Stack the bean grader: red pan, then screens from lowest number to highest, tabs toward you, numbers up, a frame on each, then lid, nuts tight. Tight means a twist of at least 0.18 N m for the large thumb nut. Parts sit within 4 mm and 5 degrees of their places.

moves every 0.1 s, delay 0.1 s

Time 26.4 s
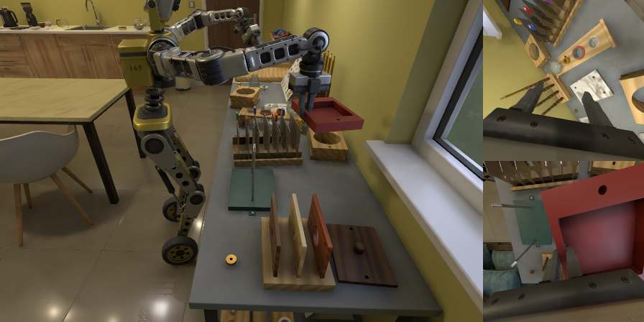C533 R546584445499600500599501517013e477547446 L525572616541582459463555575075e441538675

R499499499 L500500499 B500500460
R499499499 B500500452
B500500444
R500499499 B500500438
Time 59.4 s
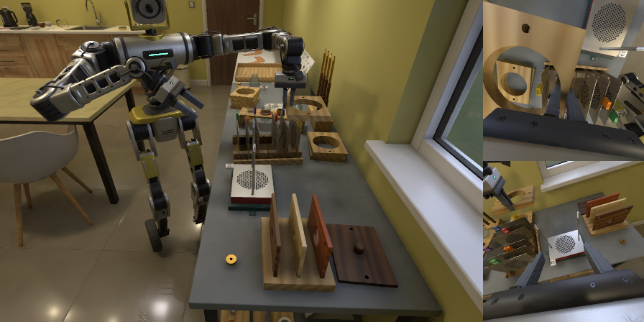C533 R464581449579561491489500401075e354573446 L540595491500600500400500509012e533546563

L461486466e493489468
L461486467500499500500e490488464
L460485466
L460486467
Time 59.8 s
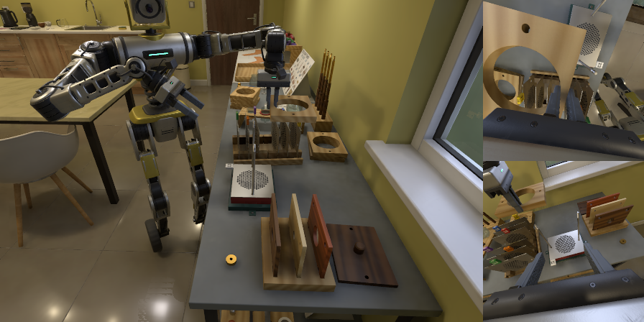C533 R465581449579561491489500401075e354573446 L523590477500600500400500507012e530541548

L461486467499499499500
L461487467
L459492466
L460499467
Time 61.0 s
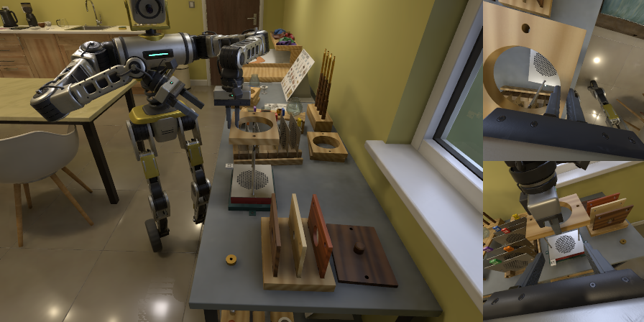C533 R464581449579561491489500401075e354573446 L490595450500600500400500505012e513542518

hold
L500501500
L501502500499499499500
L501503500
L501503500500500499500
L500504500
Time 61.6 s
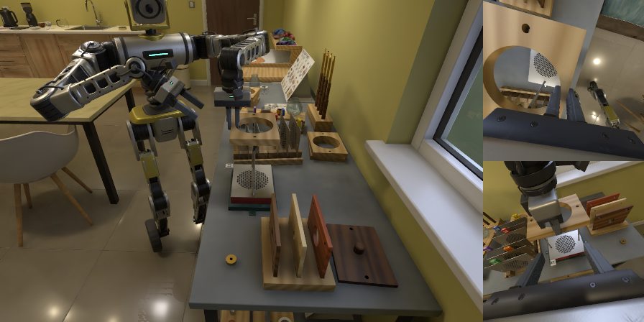C533 R464581449579561491489500401075e354573446 L491597450500600499400500504012e514542518

L500505500
L500505500
L500504500
L500502500
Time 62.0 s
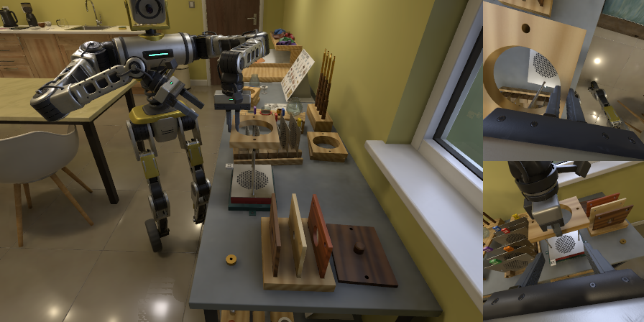C533 R464581449579561491489500401075e354573446 L491599450501600500400501504012e514543518

hold
hold
L500515500
L500533500
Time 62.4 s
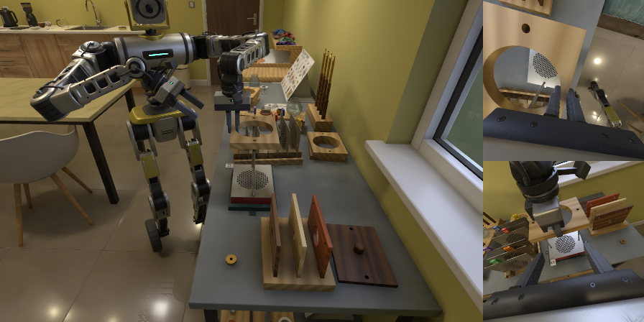C533 R464581449579561491489500401075e354573446 L491600450501600499400501504012e514544518

L499545500
L499548500e499519498
L499550501
L500550500
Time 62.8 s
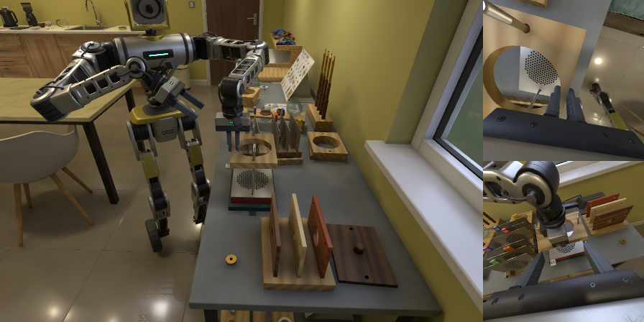C533 R464581449579561491489500401075e354573446 L491620450501600500400501505012e514552517

L500547500
L501543500
L501534500
L500524500
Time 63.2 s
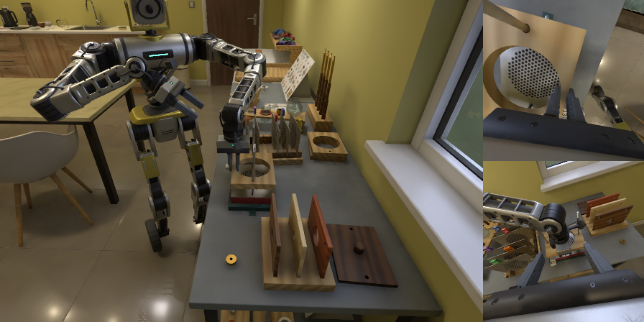C533 R464581449579561491489500401075e354573446 L491640450501600500400501505012e512562516

L500516500
L500511500500500500516
L500505500
hold
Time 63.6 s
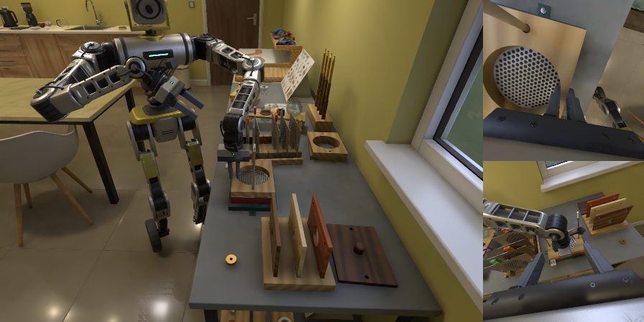C533 R464581449579561491489500401075e354573446 L491647450500600500400500504013e510567515

hold
hold
hold
hold
hold
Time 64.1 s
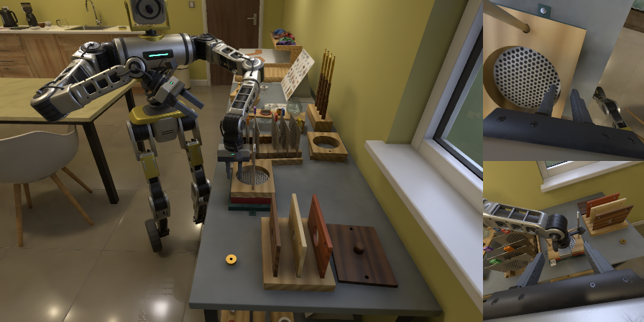C533 R464581449579561491489500401075e354573446 L491647450500600500400500504028e510567515

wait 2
R494496494500497500500 L500482500
R489493487500494500500 L501464499500499499517
R485492484500492500500 L501455499500493496500
R484492484500492500500 L501455501500486493500
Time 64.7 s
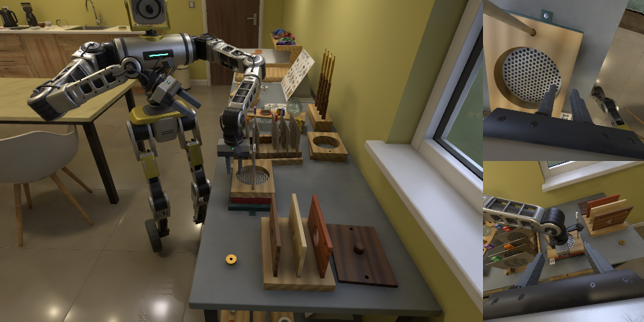C533 R462580446579561495493500400075e351572446 L491639449501600499400501504030e511563515

R484490482500491500500 L502454501499483492500
R483490482500491500500 L503454501499482492500
R483491483500491500500e490494501 L504454501499482492500
R485492484500492500500e493496501 L505455503498483492500
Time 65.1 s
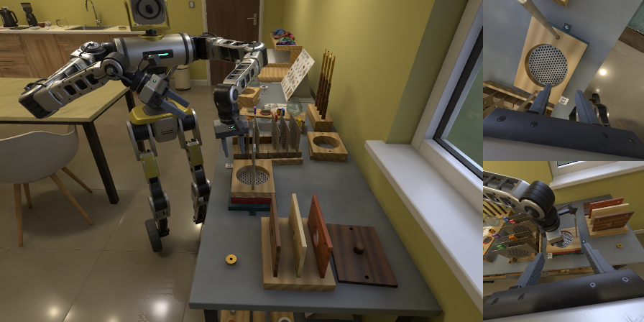C533 R455576439579561505506500400075e345570446 L492619450512599499403512480045e512551516

R487493485500493500500e497496500 L510457508497483492500
R489495487500494500500 L517461514497483492500
R491495489500495499500 L524468520497483492500
R493496492500496499500 L529476525496483492500
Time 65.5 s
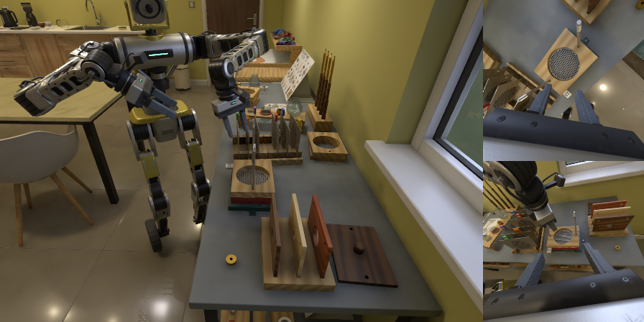C533 R449573433578560514518500402075e343569446 L496600453524597500413522455045e513540518

R496497496500498500500 L533485529496484491500e516486527
L536492531495484491500
R500500500 L536496531494484492500
L536498531494484492500
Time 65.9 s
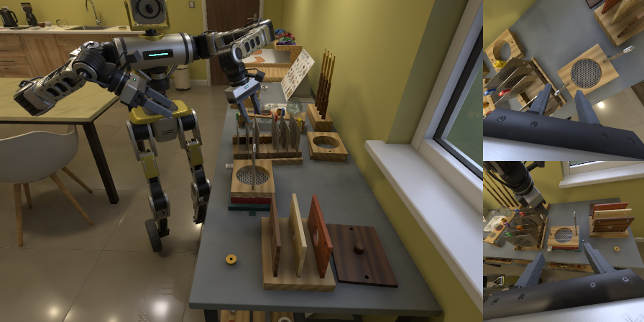C533 R447571431578560517521500402075e343568446 L510593465537593500430528434045e520535530

L536499531494484491500
L536499532493484491500
L535499532493485492500
L536499531492485492500
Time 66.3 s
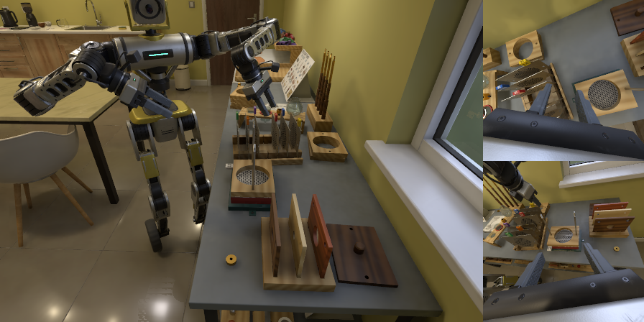C533 R447571430578560517521500402075e343569446 L526592478548588501452527417045e528535544

L536499530492485491500
L536500531491485491500e507505535
L536502531491486491500
L535506530490486491500
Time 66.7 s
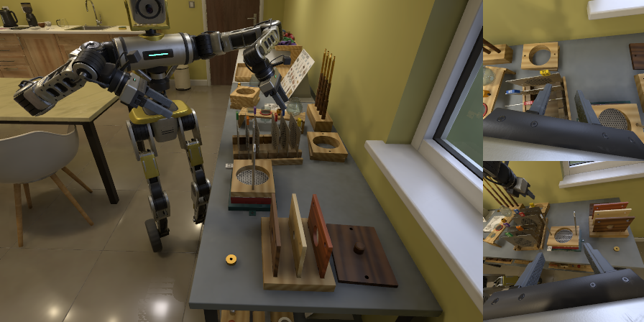C533 R447571430578560517521500402075e343568446 L542592492558581502475520405045e532538559

L533515528490487491500
L529522524490488492500
L519528516491490493500
L509530508493492495500
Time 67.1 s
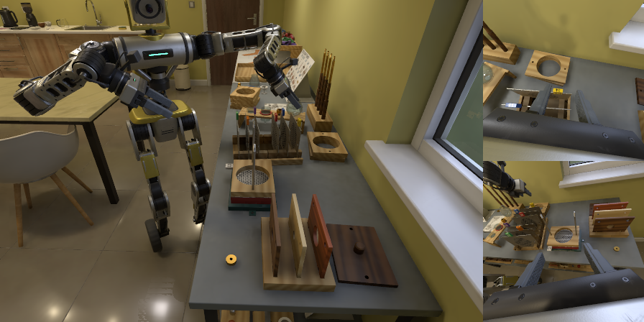C533 R447571431578560517521500402075e343568447 L556598503567574502496506400045e533545572

L502520502497496497500
L500507500
hold
hold
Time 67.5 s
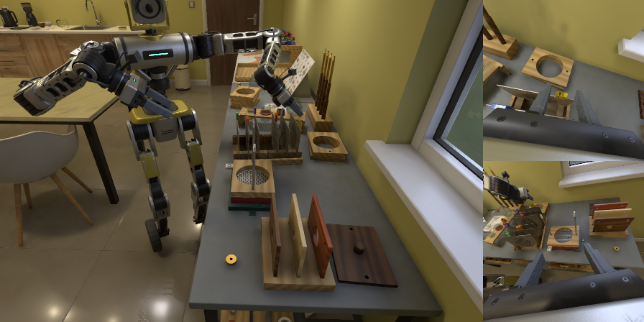C533 R447571430578560517521500402075e343568446 L559606505571570503504500400045e534548572

L503512500499500501500
L505524500e500502494
L504526500500499501500e501504494
L501519499e501504495
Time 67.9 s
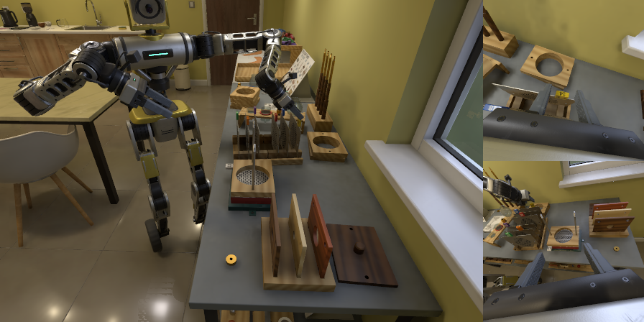C533 R447571431578560517521500402075e343569446 L560611506570571502504500400045e534548571

L499515501
L500510500
L500505500
hold
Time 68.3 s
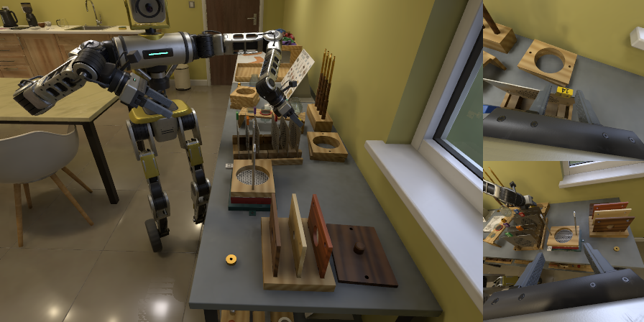C533 R447571431578560517521500402075e343568447 L560618505570571503504500400045e534550569

hold
L500500500500500500460
L500500500500500500460
L500500500500500500474
